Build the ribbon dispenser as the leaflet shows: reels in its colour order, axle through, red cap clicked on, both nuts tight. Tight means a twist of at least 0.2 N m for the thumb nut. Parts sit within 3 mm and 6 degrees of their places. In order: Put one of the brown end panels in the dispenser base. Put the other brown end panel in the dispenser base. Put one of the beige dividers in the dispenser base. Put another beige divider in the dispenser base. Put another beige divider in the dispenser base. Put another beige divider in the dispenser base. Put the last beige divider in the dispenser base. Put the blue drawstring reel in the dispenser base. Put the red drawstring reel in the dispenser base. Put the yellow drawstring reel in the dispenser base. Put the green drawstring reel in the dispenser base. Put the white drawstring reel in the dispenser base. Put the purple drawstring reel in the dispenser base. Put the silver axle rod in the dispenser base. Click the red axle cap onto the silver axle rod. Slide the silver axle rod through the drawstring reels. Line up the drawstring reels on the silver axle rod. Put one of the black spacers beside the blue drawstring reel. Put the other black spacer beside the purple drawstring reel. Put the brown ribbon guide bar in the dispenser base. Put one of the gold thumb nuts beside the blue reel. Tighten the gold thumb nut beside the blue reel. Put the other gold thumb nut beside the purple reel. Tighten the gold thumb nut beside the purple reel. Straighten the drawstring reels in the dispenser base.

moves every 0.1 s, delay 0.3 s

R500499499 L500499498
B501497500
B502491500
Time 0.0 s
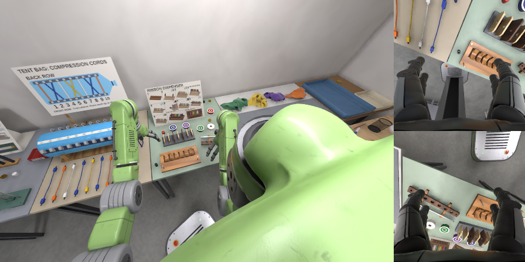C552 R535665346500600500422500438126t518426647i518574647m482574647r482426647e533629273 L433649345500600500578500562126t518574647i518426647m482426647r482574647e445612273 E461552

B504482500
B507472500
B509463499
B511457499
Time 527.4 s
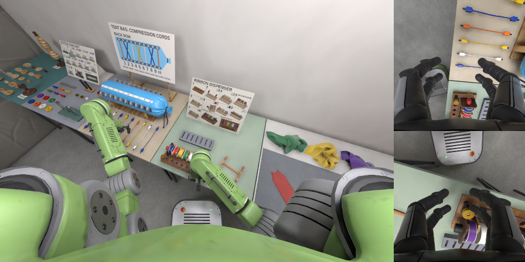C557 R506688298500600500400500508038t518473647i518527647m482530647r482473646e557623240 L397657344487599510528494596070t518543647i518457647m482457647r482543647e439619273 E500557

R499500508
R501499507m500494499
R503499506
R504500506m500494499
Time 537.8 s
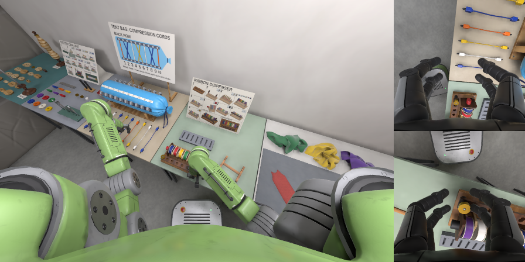C557 R505687301500600500400500509038t518473647i518527647m482530647r482473646e555622242 L397658344487599510528494596070t518543647i518457647m482457647r482543647e439619273 E500557

R498500508m500493499
R487500506m500495499
R479500502m500500499
R483499497m500502500
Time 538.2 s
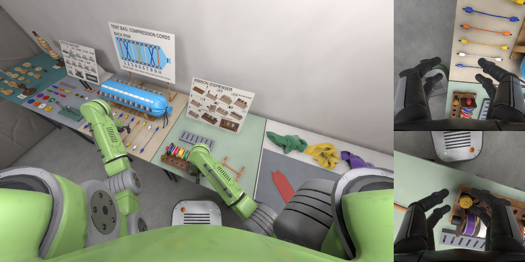C557 R505687305500600500400500509038t518473647i518527647m482525647r482473646e553622245 L397658344487599510528494596070t518543647i518457647m482457647r482543647e439619273 E500557

R492499493m500503500
R499499491m500502501
R503499491
R503500489
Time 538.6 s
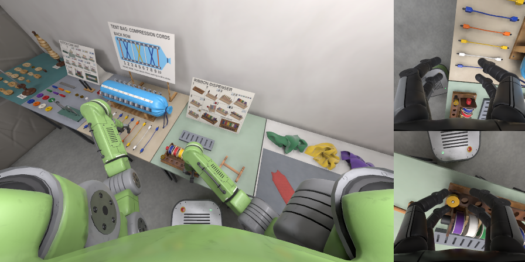C557 R499688304500600500400500509038t518473647i518527647m482525646r482473646e550622247 L398658344487599510528494596070t518543647i518457647m482457647r482543647e440619272 E500557

R500500490r500503500
R498500491
R497500492r500505500
R495500493r500506499
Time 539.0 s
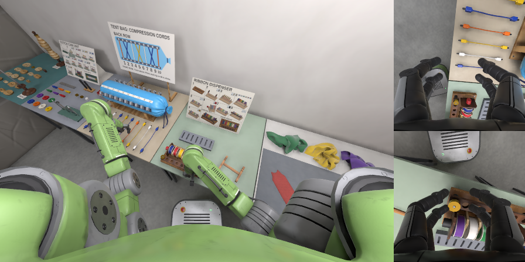C557 R499688301500600500400500509038t518473647i518527647m482527647r482470647e552622245 L397657344487599510528494596070t518543647i518457647m482457647r482543647e439619272 E500557

R493499494r500507499
R495499492
R499499490r500509498
R508499493r500509498
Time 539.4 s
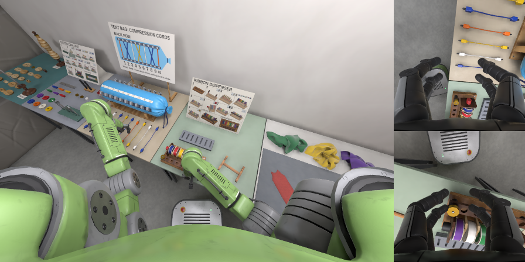C557 R497688299500600500400500509038t518473647i518527647m482527647r482469647e553622245 L397658344487599510528494596070t518543647i518457647m482457647r482543647e439619273 E500557

R517500496r500504499
R523500496r500498501
R522499497r500496501
R515499502
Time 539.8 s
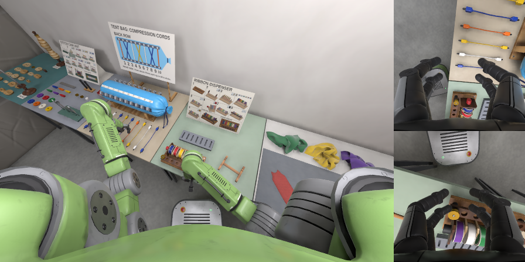C557 R499687296500600500400500509038t518473647i518527647m482527647r482477646e555622243 L398658344487599510528494596070t518543647i518457647m482457647r482543647e440619273 E500557

R506500507
R499500508
R497500507
R497499508
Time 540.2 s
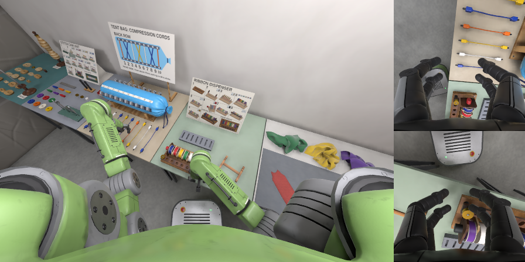C557 R506687296499600500400500509038t518473647i518527647m482527647r482474647e558621239 L397657344487599510528494596070t518543647i518457647m482457647r482543647e439619273 E500557

R498499508m500498499
R500500509m500497499
R501500508m500496499
R503500507m500495499
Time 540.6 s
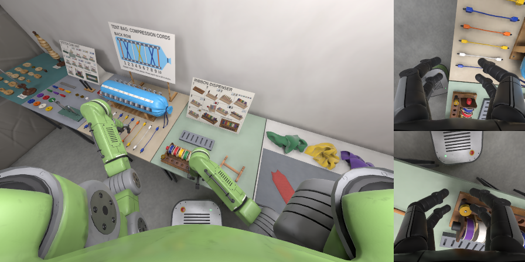C557 R505687299500600500400500508038t518473647i518527647m482530647r482474647e556621242 L398658344487599510528494596070t518543647i518457647m482457647r482543647e440619273 E500557

R505499507
R504499508m500494499
R501499507m500494499
R500499504m500495499
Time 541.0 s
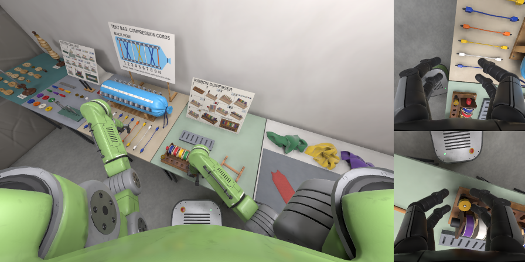C557 R505687303500600500400500509038t518473647i518527647m482530647r482474647e554622243 L398658344487599510528494596070t518543647i518457647m482457647r482543647e440619273 E500557

R500499501m500499500
Rm500502500
hold
R498500499
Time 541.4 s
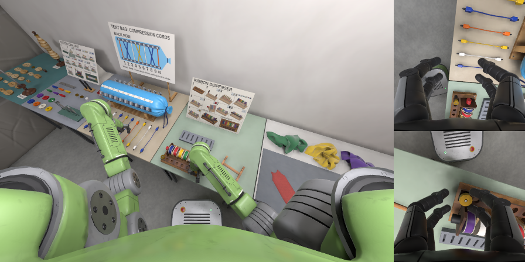C557 R505687305500600500400500509038t518473647i518527647m482524646r482474647e553622244 L397658344487599510528494596070t518543647i518457647m482457647r482543647e439619272 E500557

R489500500
R481500500
R484499497
R492499493
R498499491
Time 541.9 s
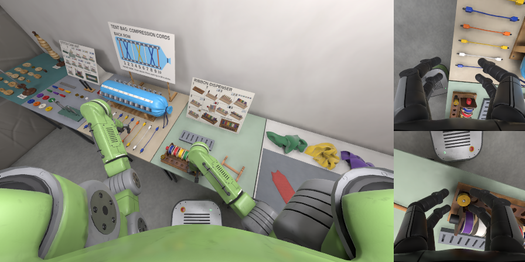C557 R502687306500600500400500509038t518473647i518527647m482526646r482474647e551622247 L397658344487599510528494596070t518543647i518457647m482457647r482543647e439619273 E500557

R501499491
R502500491
R501500491
R499500491r500504499
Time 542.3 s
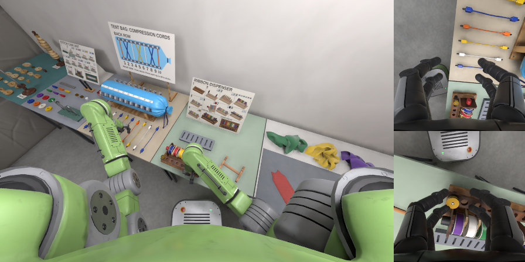C557 R499687303500600500400500509038t518473647i518527647m482526646r482471647e551622246 L397658344487599510528494596070t518543647i518457647m482457647r482543647e439619272 E500557

R496500491
R494500492r500505499
R493500492r500507499
R495500491
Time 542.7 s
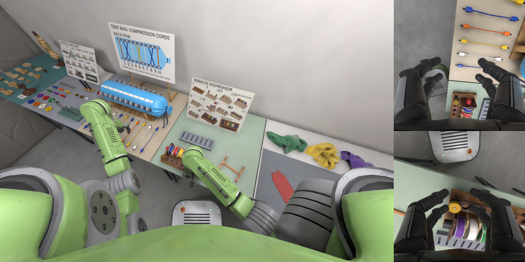C557 R498687300500600500400500509038t518473647i518527647m482526646r482470647e552622245 L397657344487599510528494596070t518543647i518457647m482457647r482543647e439619272 E500557

R499500490r500509498
R509500492r500509498
R518500495r500502500
R523500497r500498501e511502487
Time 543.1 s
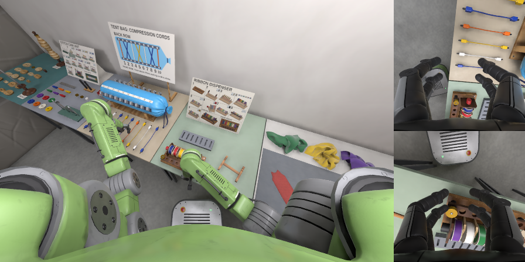C557 R496688297500600500400500509038t518473647i518527647m482526646r482472647e553621244 L397658344487599510528494596070t518543647i518457647m482457647r482543647e439619273 E500557

R523500499r500496501
R515500503
R506500507
R499500508
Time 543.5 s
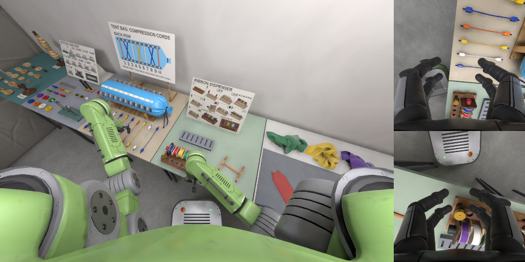C557 R504687295500600500400500509038t518473647i518527647m482526646r482476646e558621239 L397657344488599510528494596070t518543647i518457647m482457647r482543647e439619273 E500557

R497499508m500500501
R497499509
R498500509m500497500
R500500508
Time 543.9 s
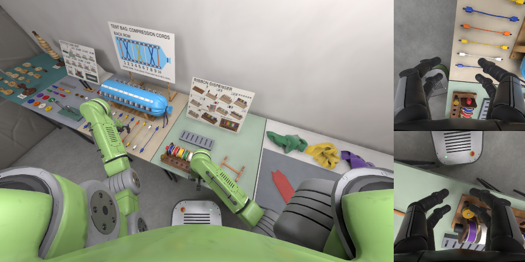C557 R506687298500600500400500508038t518473647i518527647m482529646r482473647e557621241 L398657344487599510528494596070t518543647i518457647m482457647r482543647e439619273 E500557

R501500507m500495499
R504499506m500494499
R505499507m500493499
R503500508
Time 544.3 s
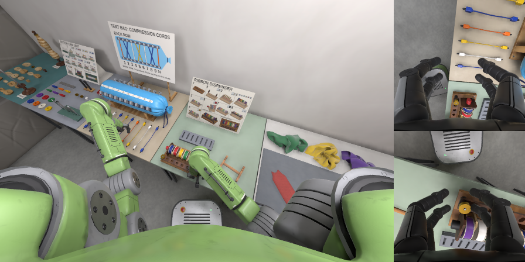C557 R505687301500600500400500508038t518473647i518527647m482530647r482473647e555622242 L397657344487599510528494596070t518543647i518457647m482457647r482543647e439619273 E500557

R499500509m500492498
R488500506m500493498
R479499502m500499500
R482499497m500503501
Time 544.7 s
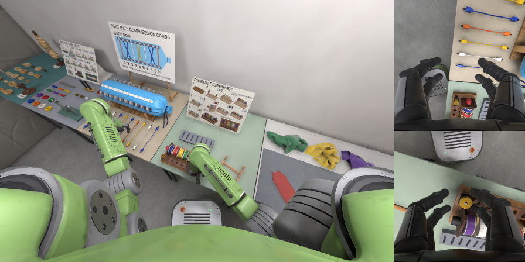C557 R506687304500600500400500509038t518473647i518527647m482527647r482473647e553622245 L398657344487599510528494596070t518543647i518457647m482457647r482543647e439619273 E500557

R491499492m500504501
R499500490
R502500491
R502500491
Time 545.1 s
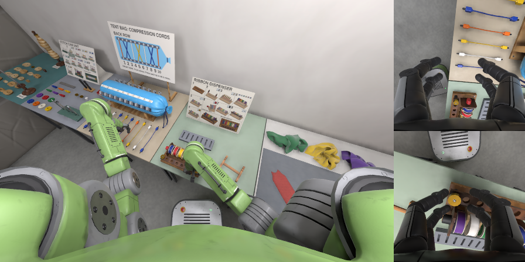C557 R499687305500600500400500509038t518473647i518527647m482525646r482473647e550622247 L397657344487599510528494596070t518543647i518457647m482457647r482543647e439619272 E500557

R500499491
R498499491r500504499
R497499491r500505499
R495500491r500506499
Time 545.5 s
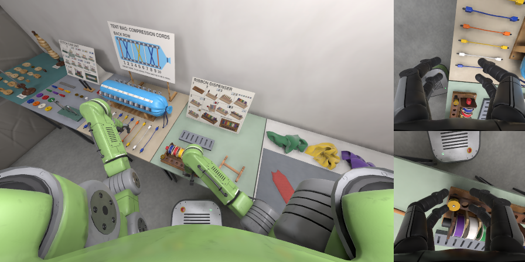C557 R499687302500600500400500509038t518473647i518527647m482527647r482470647e552622245 L397657344487599510528494596070t518543647i518457647m482457647r482543647e439619272 E500557

R494500492r500508499
R495499491
R499499490r500509498
R508500492r500508498
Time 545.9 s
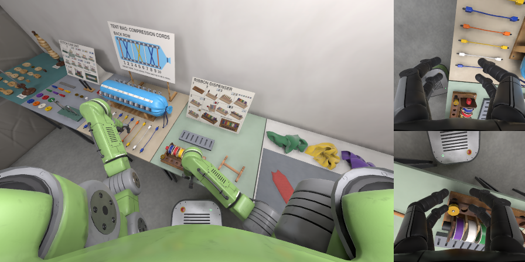C557 R498687299500600500400500509038t518473647i518527647m482527647r482469647e553621245 L397657344487599510528494596070t518543647i518457647m482457647r482543647e439619273 E500557

R517501495r500501500
R523500497r500497501
R523500499r500496501
R515500503
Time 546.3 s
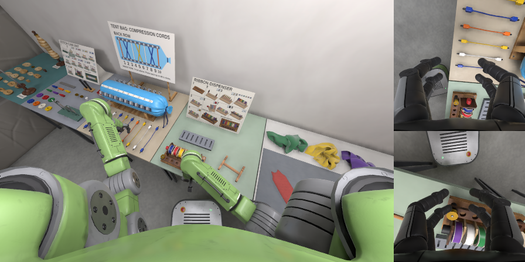C557 R498687295500600500400500509038t518473647i518527647m482527647r482477646e555621243 L397657344487599510528494596070t518543647i518457647m482457647r482543647e439619273 E500557

R505500507
R499500508
R496499507
R496499508
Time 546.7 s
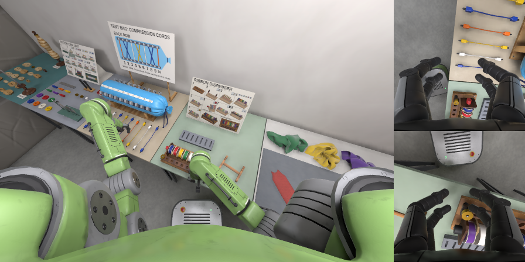C557 R506687296500600500400500509038t518473647i518527647m482527647r482474646e558621239 L397657344487599510528494596070t518543647i518457647m482457647r482543647e439619273 E500557

R498499508
R500499507m500497499
R501499507
R504499507m500496499
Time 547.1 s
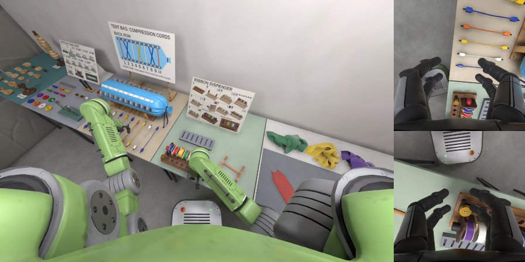C557 R505687299500600500400500508038t518473647i518527647m482529647r482474646e556621242 L398657344487599510528494596070t518543647i518457647m482457647r482543647e440619273 E500557

R505499507
R503500507m500495499
R501500507
R500500504m500496499
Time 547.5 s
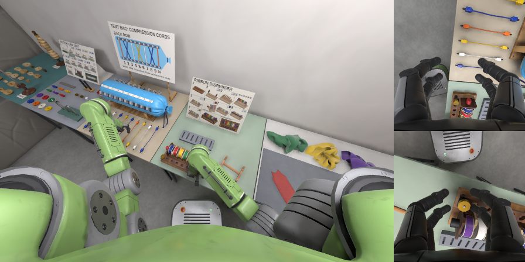C557 R505687302500600500400500509038t518473647i518527647m482529647r482474646e554621243 L397657344487599510528494596070t518543647i518457647m482457647r482543647e439619273 E500557

Rm500499500
Rm500501501
Rm500502501
R499500499
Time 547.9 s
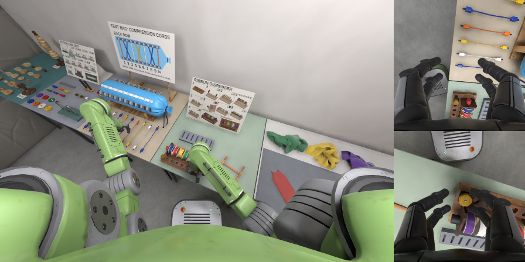C557 R505687305500600500400500509038t518473647i518527647m482525646r482474646e553622244 L397657344487599510528494596070t518543647i518457647m482457647r482543647e439619273 E500557

R489500500
R480500500
R483499497
R492499493
R499499491
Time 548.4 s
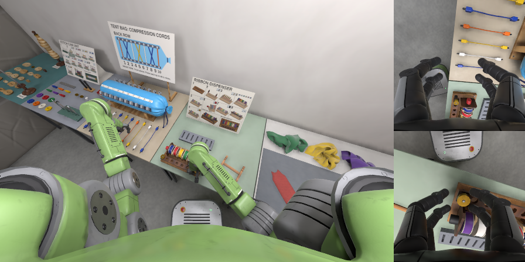C557 R502687305500600500400500509038t518473647i518527647m482526647r482474646e551622247 L397657344487599510528494596070t518543647i518457647m482457647r482543647e439619273 E500557

R502499491
R501499491
R500500491r500504499
R498500491r500505499
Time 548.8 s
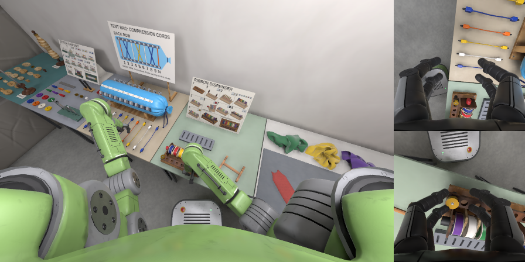C557 R499687303500600500400500509038t518473647i518527647m482526647r482470647e551621246 L397657344487599510528494596070t518543647i518457647m482457647r482543647e439619272 E500557

R497499492
R495499492r500506499
R494499493r500507499
R495499492r500508499
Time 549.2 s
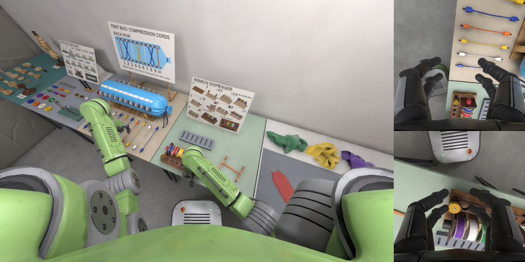C557 R498687300500600500400500509038t518473647i518527647m482526647r482469647e552621245 L397657344487599510528494596070t518543647i518457647m482457647r482543647e439619273 E500557

R499499491r500509499
R508499493
R518500495r500503499
R523500497r500498500
